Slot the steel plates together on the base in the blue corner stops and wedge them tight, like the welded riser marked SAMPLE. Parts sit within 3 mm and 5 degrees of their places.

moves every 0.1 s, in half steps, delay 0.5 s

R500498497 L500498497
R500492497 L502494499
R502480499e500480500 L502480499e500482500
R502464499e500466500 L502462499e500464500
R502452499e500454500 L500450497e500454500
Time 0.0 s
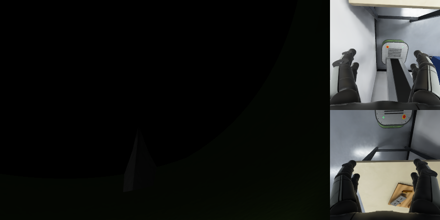C521 R538584380500600500406500466126t518426647i518574647m482574647r482426647e577549320 L478584333500600500594500534126t518574647i518426647m482426647r482574647e497547263

R500454497e500456500 L502454496e500456500
R502464496e500464500 L500464497e500464500
R502480499e500482500 L502482499e500480500
R502494499
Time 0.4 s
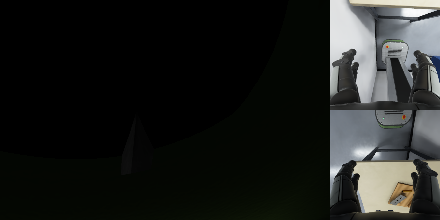C521 R538581380500600500406500466126t518426647i518574647m482574647r482426647e577547320 L478581333500600500594500534126t518574647i518426647m482426647r482574647e497546263

hold
hold
hold
hold
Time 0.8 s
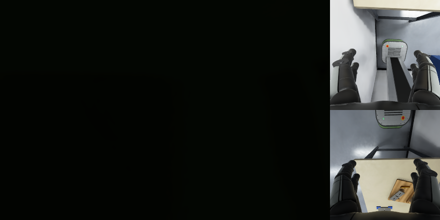C521 R538573380500600500406500466126t518426647i518574647m482574647r482426647e577538320 L478573333500600500594500534126t518574647i518426647m482426647r482574647e497537263

B500498501
B500495504
B500491507
B500486510
B500482513
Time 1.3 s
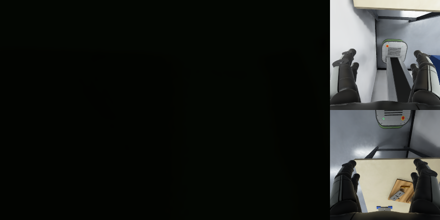C521 R538573380500600500406500466126t518426647i518574647m482574647r482426647e577538320 L478573333500600500594500534126t518574647i518426647m482426647r482574647e497536263

B500478516
B500474518
B500470521
B500466524
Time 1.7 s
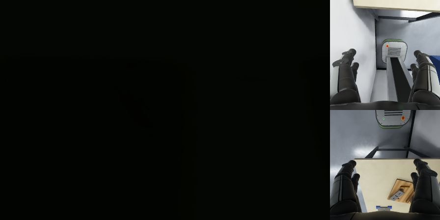C521 R538573380500600500406500465126t518426647i518574647m482574647r482426647e578538320 L479573332500600500594500535126t518574647i518426647m482426647r482574647e498536263

B501463527
B501459530
B501456532
B501452534
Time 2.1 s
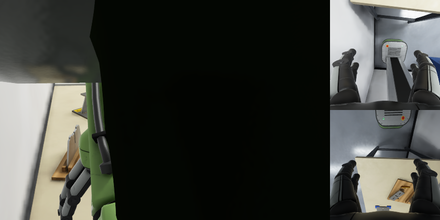C521 R542573383500600500408500460126t518426647i518574647m482574647r482426647e584538325 L486573332500600500592500540126t518574647i518426647m482426647r482574647e507536264

B501449537
B501446539
B501443541
B502441542
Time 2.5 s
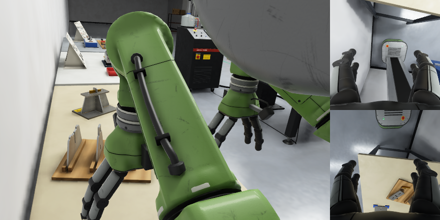C521 R547573388500600500412500453126t518426647i518574647m482574647r482426647e593538333 L495573333500600500588500547126t518574647i518426647m482426647r482574647e521536266

B502439545
B502437546
B502434547
B502432548
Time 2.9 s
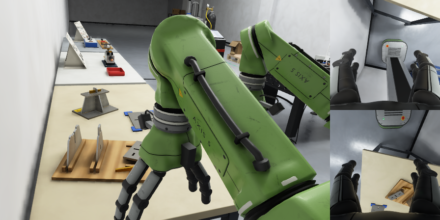C521 R554573395500600500417500444126t518426647i518574647m482574647r482426647e605538345 L508573335500600500583500556126t518574647i518426647m482426647r482574647e541536271

B502431550
B503430551
B503429552
L500500500 B503428552
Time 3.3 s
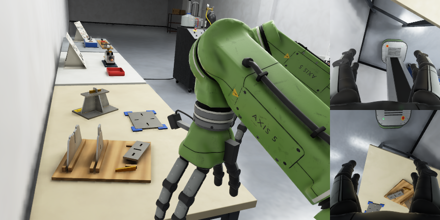C521 R561573405500600500425500433126t518426647i518574647m482574647r482426647e618538361 L523573339500600500575500566126t518574647i518426647m482426647r482574647e563536280

B502428552
B503427553
B503427553
B503427553
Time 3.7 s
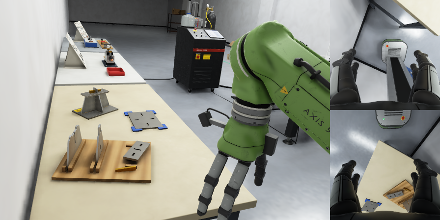C521 R567573417500600500436500423126t518426647i518574647m482574647r482426647e630538382 L540573346500600500564500577126t518574647i518426647m482426647r482574647e587536293

B502427552
B502428552
B502429551
B503431550
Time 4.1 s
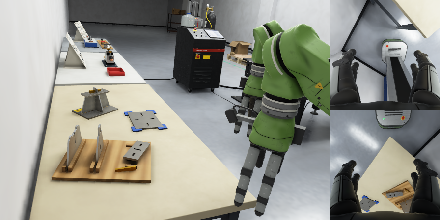C521 R572573430500600500448500414126t518426647i518574647m482574647r482426647e639538405 L555573356500600500552500585126t518574647i518426647m482426647r482574647e610536311

B503432549
B502434548
B502435547
B502437545
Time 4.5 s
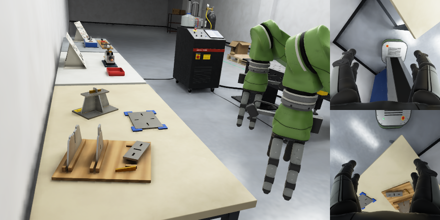C521 R574573444500600500462500408126t518426647i518574647m482574647r482426647e644538429 L569573368500600500538500592126t518574647i518426647m482426647r482574647e630536332

B502440544
B501443542
B501445540
B501447537
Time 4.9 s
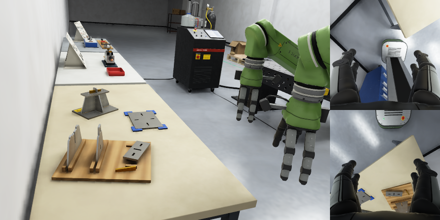C521 R574573457500600500475500403126t518426647i518574647m482574647r482426647e646538452 L580573381500600500525500597126t518574647i518426647m482426647r482574647e646536354

B501450536
B501454534
B501458531
B501461528
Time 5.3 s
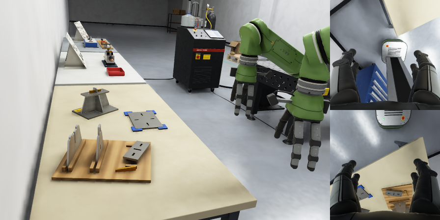C521 R573573469500600500487500401126t518426647i518574647m482574647r482426647e645538473 L588573394500600500513500599126t518574647i518426647m482426647r482574647e657536375

B500464525
B500468523
B500472520
B500476517
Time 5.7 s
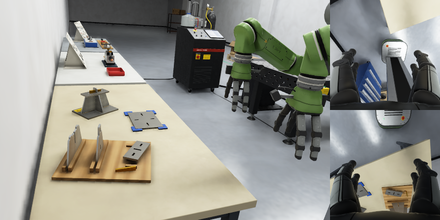C521 R571573478500600500498500400126t518426647i518574647m482574647r482426647e642538490 L594573405500600500502500600126t518574647i518426647m482426647r482574647e665536394

B500480515
B500484512
B500488509
B500493505
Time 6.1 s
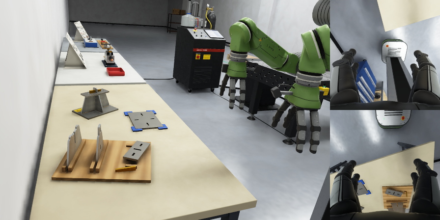C521 R569573484500600500505500400126t518426647i518574647m482574647r482426647e639538502 L597573413500600500495500600126t518574647i518426647m482426647r482574647e669536408

B500497502
hold
hold
hold
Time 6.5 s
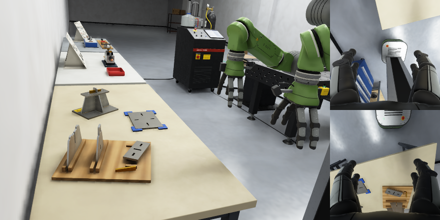C521 R568573487500600500509500400126t518426647i518574647m482574647r482426647e636538508 L598573418500600500491500600126t518574647i518426647m482426647r482574647e670536416

hold
hold
hold
B502498501
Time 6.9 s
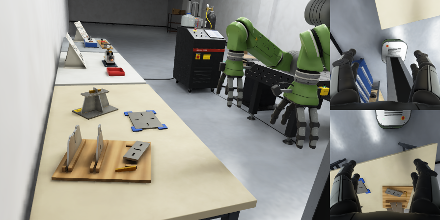C521 R568573488500600500509500400126t518426647i518574647m482574647r482426647e636538510 L598573418500600500491500600126t518574647i518426647m482426647r482574647e671536418

B506493502
B510487503
B515481505
B519475506
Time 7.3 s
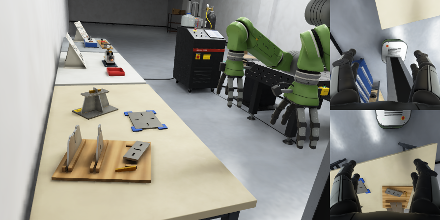C521 R568573488500600500509500400126t518426647i518574647m482574647r482426647e636538510 L598573418500600500491500600126t518574647i518426647m482426647r482574647e671536418

B524470508
B528465509
B532461510
B534457511
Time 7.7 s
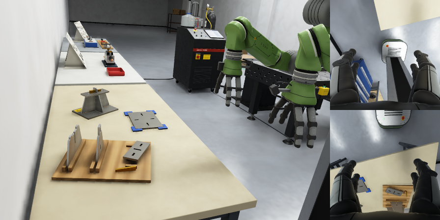C521 R565572489500600500510500401126t518426647i518574647m482574647r482426647e633538512 L596573420500600501490499600126t518574647i518426647m482426647r482574647e669536421

B537453512
B541449513
B543447514
B545445514
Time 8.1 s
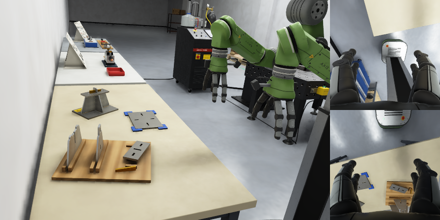C521 R553573499500600500512500401126t518426647i518574647m482574647r482426647e622538522 L586573431500600500488500599126t518574647i518426647m482426647r482574647e659536431

B546443514
B548441515
B548441516
B548441516
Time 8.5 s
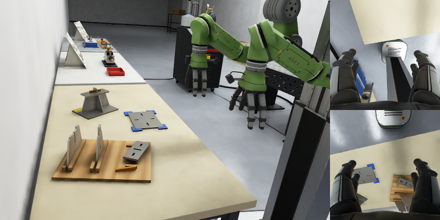C521 R534572513500600500516500401126t518426647i518574647m482574647r482426647e603538537 L569573445500600500484500599126t518574647i518426647m482426647r482574647e643536448

B547441515
B546442515
B545444514
B544446514
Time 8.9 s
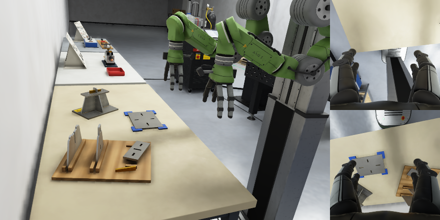C521 R510573528500600500520500402126t518426647i518574647m482574647r482426647e579538556 L548573462500600500480500598126t518574647i518426647m482426647r482574647e623536468

B541449513
B538453512
B535456511
B532460510
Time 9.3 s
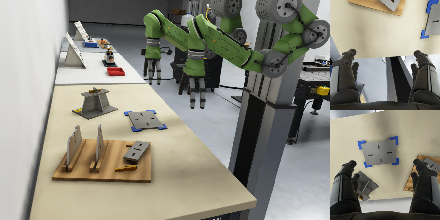C521 R486573543500600500524500403126t518426647i518574647m482574647r482426647e553538573 L527573479500600500476500597126t518574647i518426647m482426647r482574647e601536488

B528465509
B525470508
B521474507
B516479505
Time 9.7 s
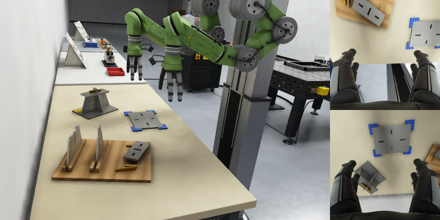C521 R464573555500600500528500404126t518426647i518574647m482574647r482426647e530538588 L508573492501600500472500596126t518574647i518426647m482426647r482574647e581536504

B511486504
B507492502
hold
hold
